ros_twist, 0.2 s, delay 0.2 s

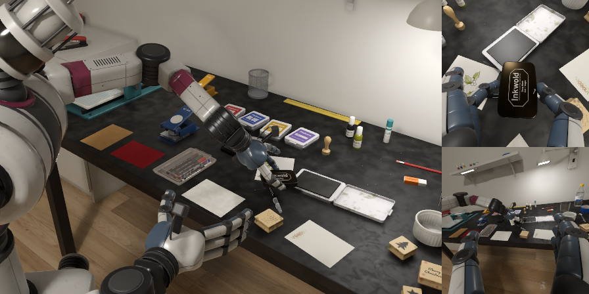R 561 -231 273, 50 86 -7, 86 -51 -10, 126, tips 0 -75 145, 23 74 147, 0 74 147, -23 74 147. L 785 157 67, 66 4 -75, -1 -100 -6, 62, tips 0 46 145, 23 -90 139, 0 -34 146, -23 -93 137. Camera 522 -868 795, 9 85 -52, 99 -10 0

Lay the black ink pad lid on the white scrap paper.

right_twist: {linear: {x: 0.000, y: 0.000, z: 0.000}, angular: {x: 0.00, y: 0.00, z: 0.00}}
right_gripper: {position: 0.126}
right_thumb: {thumb_x: 0.000, thumb_y: 0.000, thumb_z: 0.000}
right_index: {index_x: 0.000, index_y: 0.000, index_z: 0.000}
right_middle: {middle_x: 0.000, middle_y: 0.000, middle_z: 0.000}
right_ring: {ring_x: 0.000, ring_y: 0.000, ring_z: 0.000}
left_twist: {linear: {x: 0.075, y: -0.218, z: -0.001}, angular: {x: 0.03, y: 0.05, z: -0.67}}
left_gripper: {position: 0.047}
left_thumb: {thumb_x: 0.000, thumb_y: 0.000, thumb_z: 0.000}
left_index: {index_x: 0.000, index_y: -0.005, index_z: -0.009}
left_middle: {middle_x: 0.000, middle_y: 0.000, middle_z: 0.000}
left_ring: {ring_x: 0.000, ring_y: 0.000, ring_z: 0.000}
